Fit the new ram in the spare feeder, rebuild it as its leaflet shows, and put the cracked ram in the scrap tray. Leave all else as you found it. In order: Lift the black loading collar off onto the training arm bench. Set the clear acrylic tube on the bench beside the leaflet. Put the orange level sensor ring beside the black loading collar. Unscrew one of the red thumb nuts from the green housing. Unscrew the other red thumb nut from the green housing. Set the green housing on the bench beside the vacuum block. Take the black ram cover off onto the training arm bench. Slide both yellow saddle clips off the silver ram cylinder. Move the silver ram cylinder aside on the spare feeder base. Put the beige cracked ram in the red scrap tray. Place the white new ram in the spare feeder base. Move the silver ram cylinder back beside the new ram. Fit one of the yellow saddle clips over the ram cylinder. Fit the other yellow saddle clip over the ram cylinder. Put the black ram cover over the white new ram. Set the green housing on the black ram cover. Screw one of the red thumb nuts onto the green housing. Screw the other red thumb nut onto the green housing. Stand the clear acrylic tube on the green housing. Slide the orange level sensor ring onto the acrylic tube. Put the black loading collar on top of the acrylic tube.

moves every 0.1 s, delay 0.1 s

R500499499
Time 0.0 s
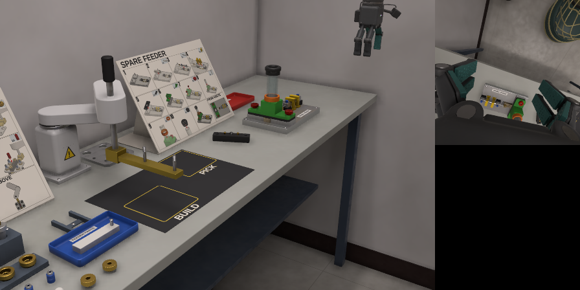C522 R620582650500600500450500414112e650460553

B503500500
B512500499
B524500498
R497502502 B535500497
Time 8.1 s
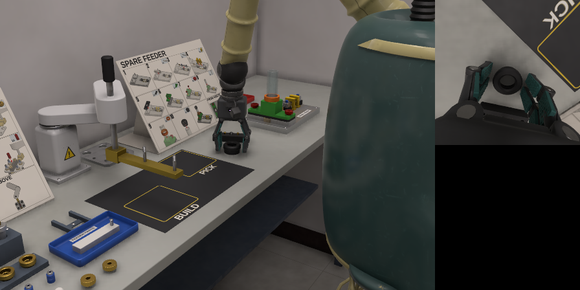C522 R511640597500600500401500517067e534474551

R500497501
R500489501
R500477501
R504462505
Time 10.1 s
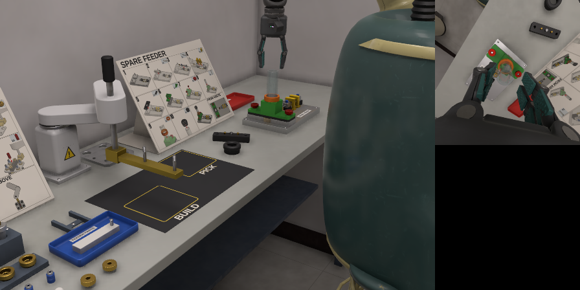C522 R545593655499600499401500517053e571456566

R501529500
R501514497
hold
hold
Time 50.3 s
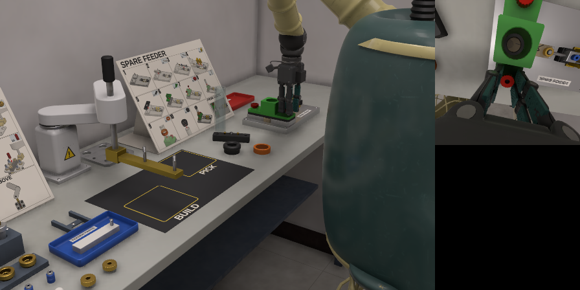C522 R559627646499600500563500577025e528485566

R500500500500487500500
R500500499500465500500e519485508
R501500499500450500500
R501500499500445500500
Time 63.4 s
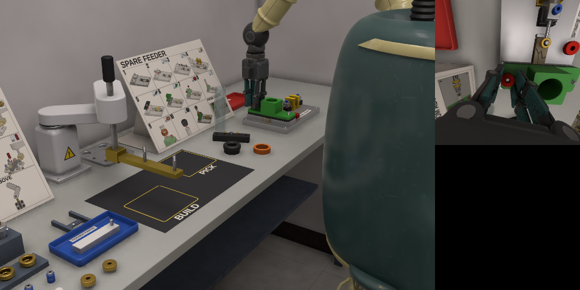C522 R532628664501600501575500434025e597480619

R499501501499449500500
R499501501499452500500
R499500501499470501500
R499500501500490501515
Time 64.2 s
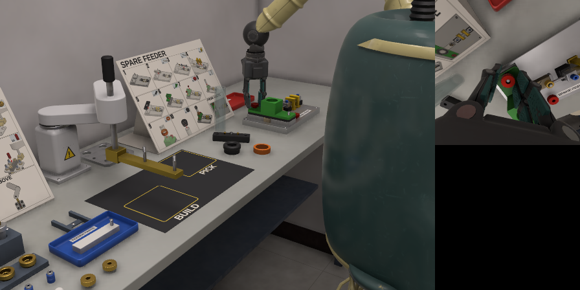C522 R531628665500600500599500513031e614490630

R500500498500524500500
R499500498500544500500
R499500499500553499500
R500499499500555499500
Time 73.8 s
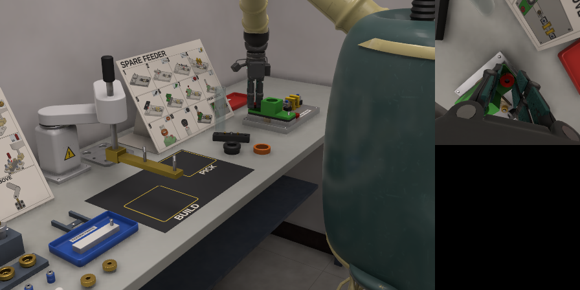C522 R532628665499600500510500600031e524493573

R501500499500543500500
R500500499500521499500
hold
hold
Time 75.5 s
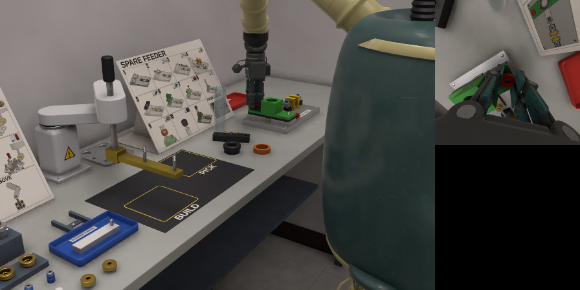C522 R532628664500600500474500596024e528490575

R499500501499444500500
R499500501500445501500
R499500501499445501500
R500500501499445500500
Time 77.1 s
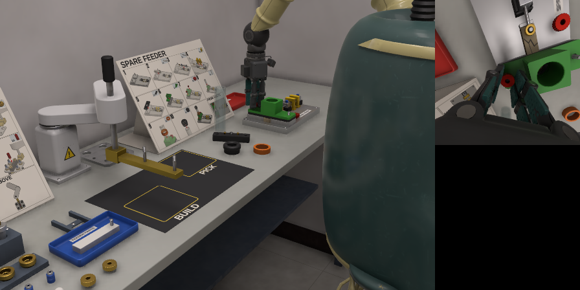C522 R532628664501600500545500411024e589477614

R500500500499445500500
R500500500499445500500
R500500500499445500500
R500500500499457500500
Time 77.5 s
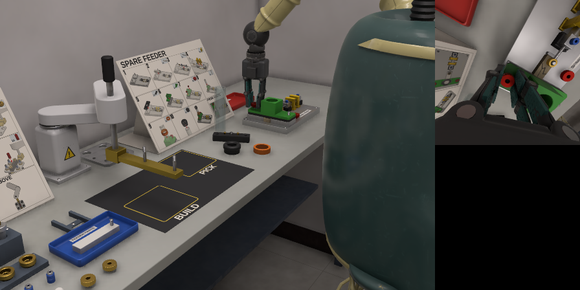C522 R532628664501600501596500473024e605484624

R500499500499479500500
R500499500500495500514
R500499500500500500507
hold
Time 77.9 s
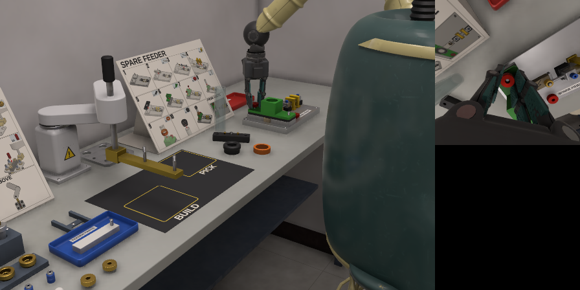C522 R532628664500600501599500513028e613489629

hold
hold
hold
R499500499500513500500
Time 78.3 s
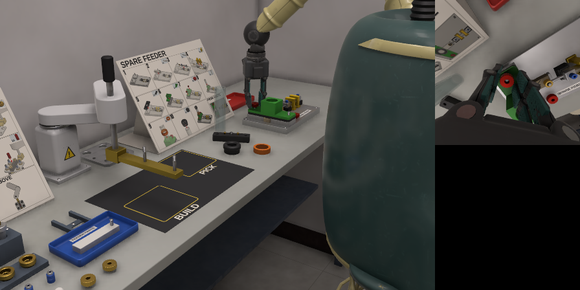C522 R532628664500600500599500512031e613489629

R500500499500535500500
R500499499500550500500
R500499499500555500500
R500499499500555500500
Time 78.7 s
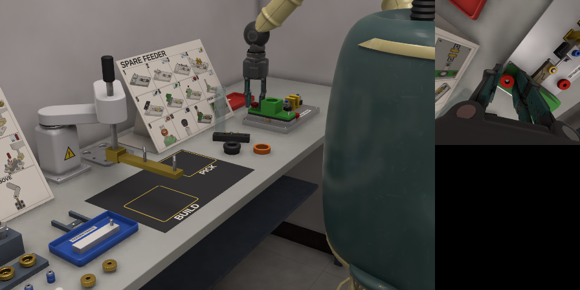C522 R532628664500600500595500468031e605484624

R500500500500555500500
R499500500500555500500
R499499500500555499500
R500499499500555499500
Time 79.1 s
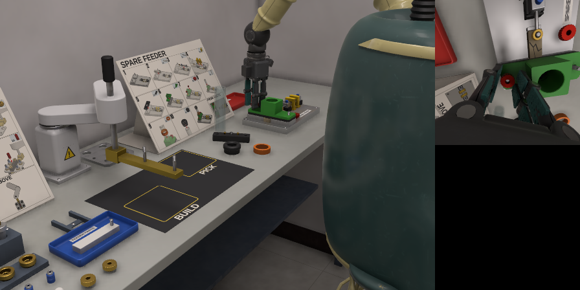C522 R531628664500600500540500408031e590477614

R500500500500555500500
R500500500500555500500
R500499499500555500500
R500499499500555499500
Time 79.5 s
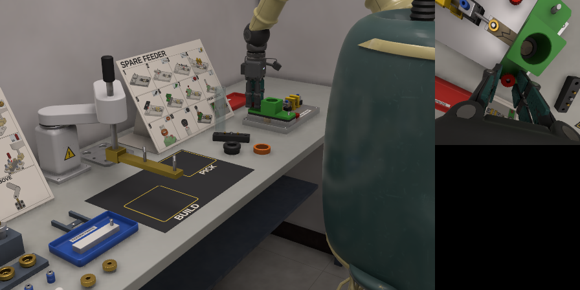C522 R531628664500600499459499409031e574475604

R500499499500555499500
R500499500500555500500
R500499500500554500500
R500500499500555500500e460510475
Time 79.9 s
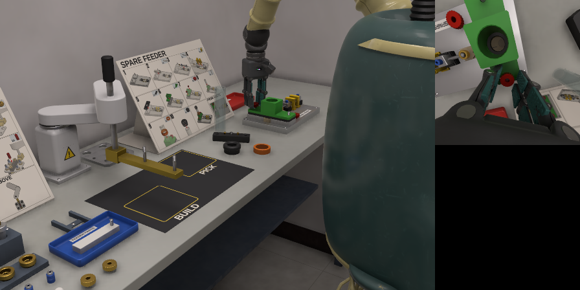C522 R531627664500600499405500469031e559476594

R500500499500555500500
R500500499500554499500
R500500500500554499500
R500500500500555500500
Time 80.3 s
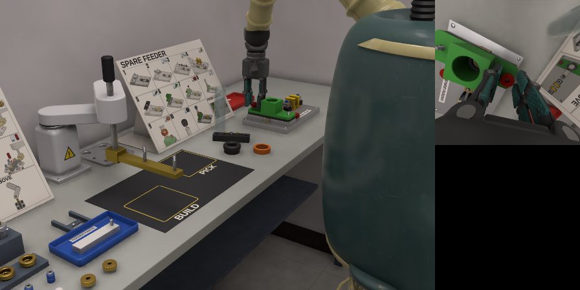C522 R532627664500600499413500550031e542481584

R500500500500555500500
R501500500500555500500
R500500500500555500500e466526479
R500500500500555500500
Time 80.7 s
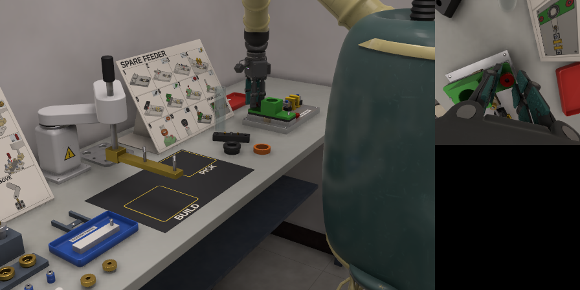C522 R532627665499600500479500598031e528490575

R499500500500555499500
R500500500500543499500
R500500499500521500500
hold
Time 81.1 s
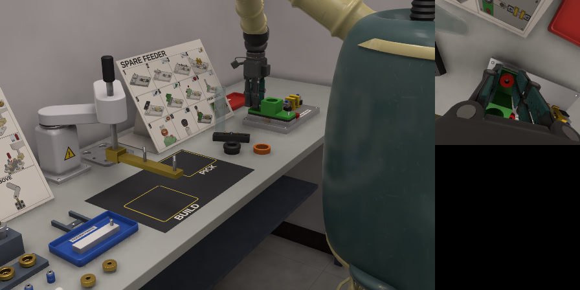C522 R531628664500600500552500585031e516500568

hold
R500500500
hold
hold
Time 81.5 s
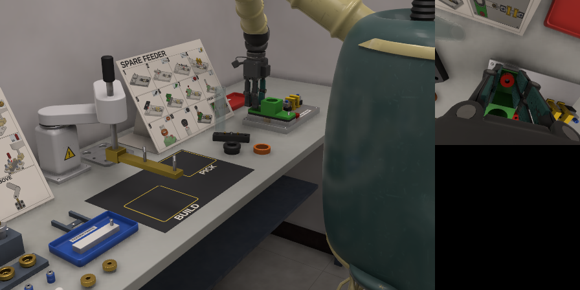C522 R532627664499600500556500583031e516500568

R500500500
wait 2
R500500500
hold
R500500500500500500483
hold
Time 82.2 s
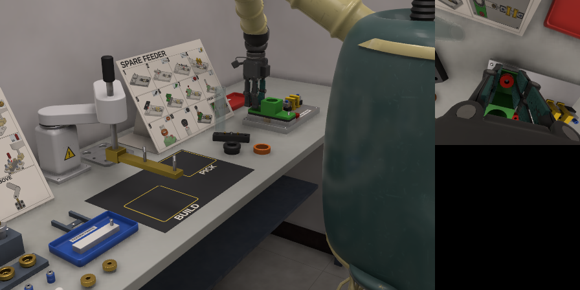C522 R532628665500600500556500583031e516501568

hold
R500499501501500500500
R500499501501496500500
R500499501500477500500
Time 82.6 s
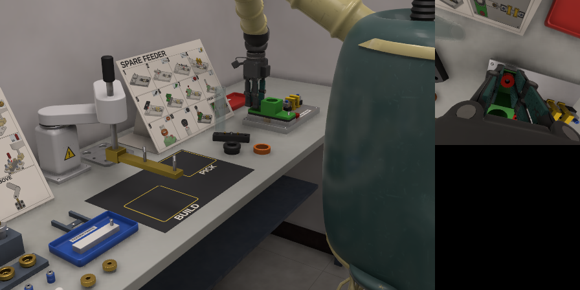C522 R532628664500600500556500583024e516501567

R500500501500456500500e518482511
R500500501500446500500
R500500501500444501500
R500500501500444501500
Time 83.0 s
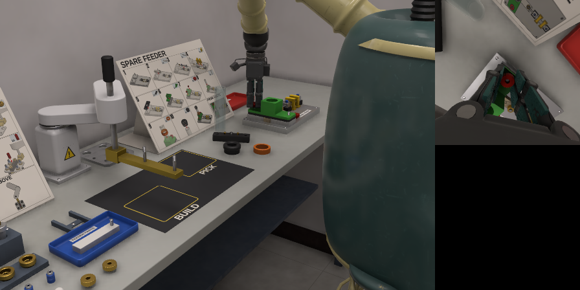C522 R532628664500600500505500600024e522494572

R500500501500444501500e533477520
R500500501500444501500
R500500501500444501500
R500500501500444501500
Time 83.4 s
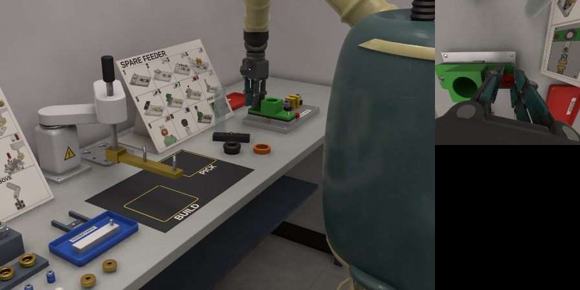C522 R532628664500600500429500571024e536484580

R499500501499444501500
R499500501499444500500
R499500501500444501500
R499500501500444501500
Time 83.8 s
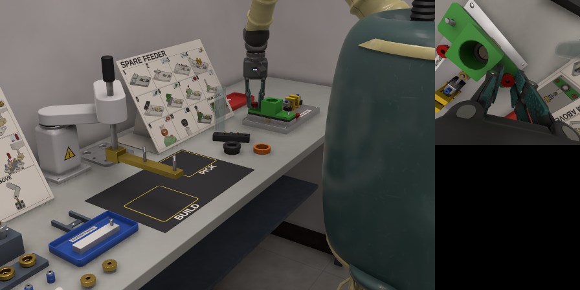C522 R532628664501600499400501495024e552478590

R499500501500444501500
R499500501500444501500e537497524
R499500501500444501500
R499501501499444501500
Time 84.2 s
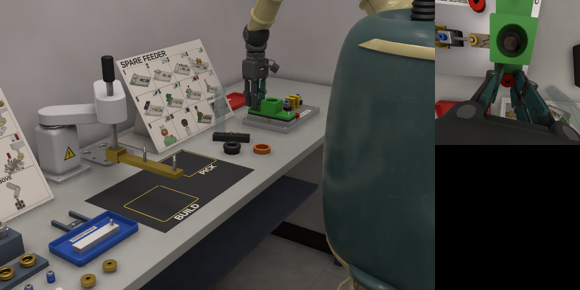C522 R531628664501600500437500423024e567475600

R499501501499444501500
R499501501499444501500
R499501501500444501500
R499501501500444501500
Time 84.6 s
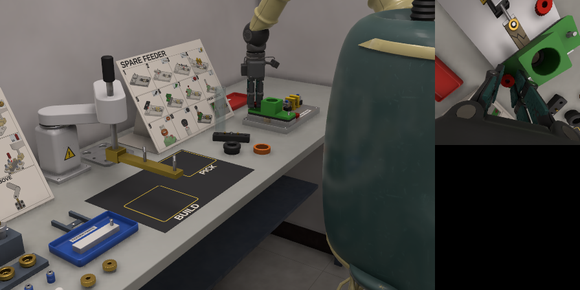C522 R532628664501600500515500401024e583476610

R499501501499444501500
R499501501499444501500
R499501501499444501500
R499500501499444500500
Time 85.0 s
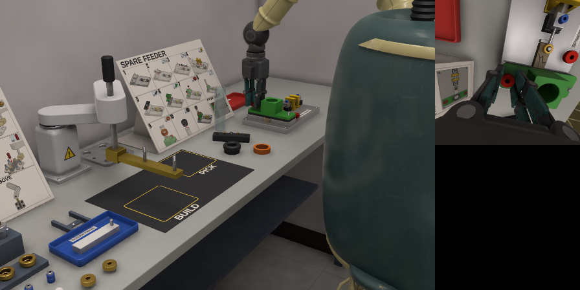C522 R532628664501600501583500445024e600481621

R499500501500448500500
R499500501500468501500
R499499501500488501514
R499499501500498500507
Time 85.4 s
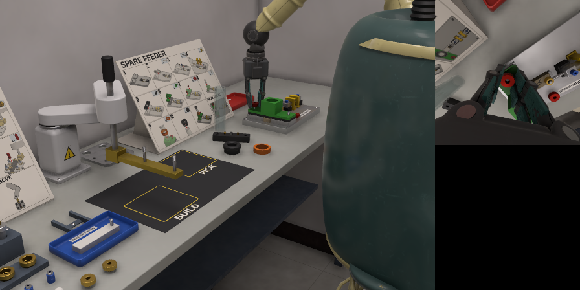C522 R532627664500600500599499510024e612488629

R499500500
hold
R500499499500504501500
R500499499500523501500
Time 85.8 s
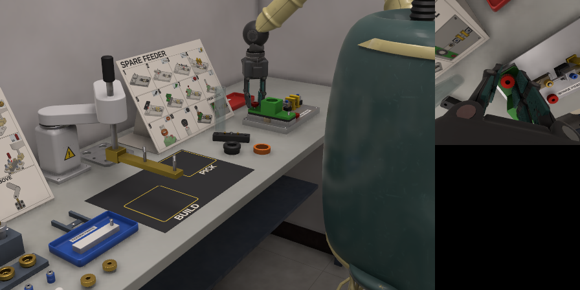C522 R531628665501600500599499512031e613489629

R500499499500543500500
R499499499500553499500
R499499499500555499500
R500500500500555500500
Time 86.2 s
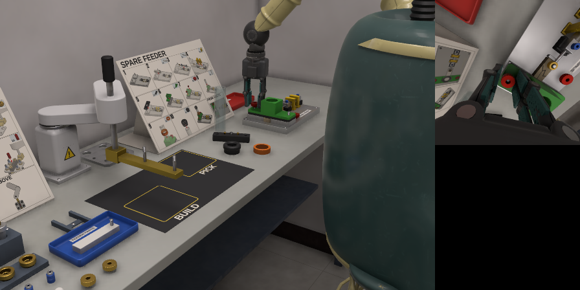C522 R531627664500600500591500459031e603483623

R501500500500555500500
R500500500500556500500
R499499499500555500500
R500499499500555499500
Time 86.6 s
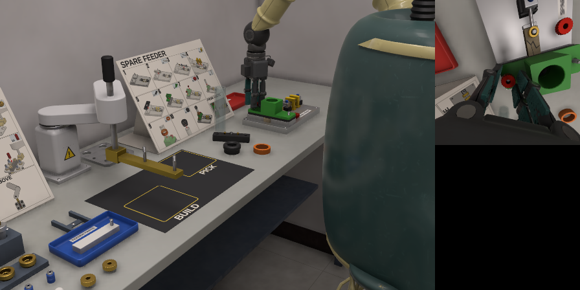C522 R531628665500600499530500405031e588477613

R500499499500555499500
R500500499500555500500
R500500499500555500500e460500475
R500499500500555499500
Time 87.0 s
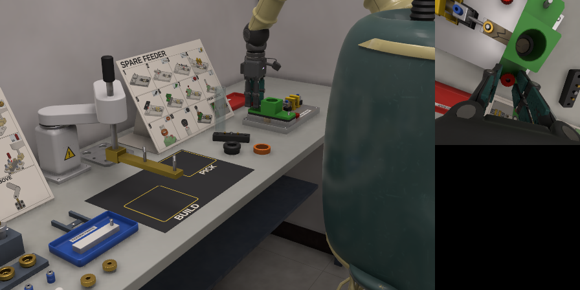C522 R531628664500600499441499419031e568475600

R499499500500555499500
R499500500501554500500
R500500500500555500500
R500500499500555500500
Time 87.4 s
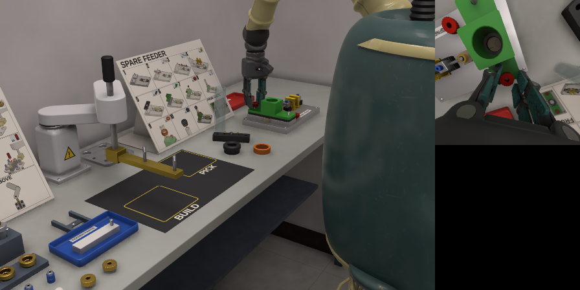C522 R531627665500600500401500489031e551478590

R500500499500555500500
R500500499500555500500
R500500500500555500500
R500500500500555499500
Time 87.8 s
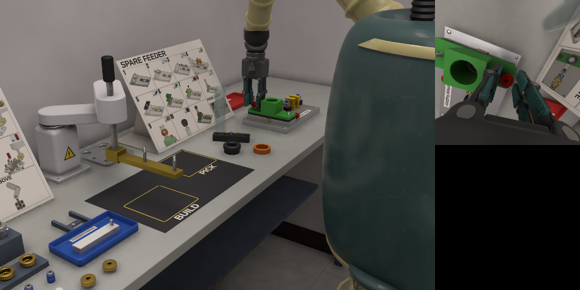C522 R531627665499600500419500559031e540482582

R500500500500555499500
R500500500500555500500e467525480
R500500499500555500500
R500500499500554500500
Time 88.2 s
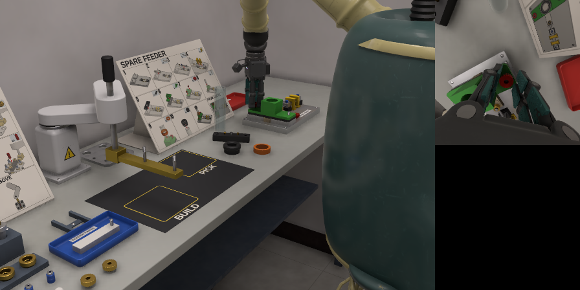C522 R531627665500600500489500599031e525492573

R500500500500551500500
R500500500500532500500
R500500499500511500500
hold
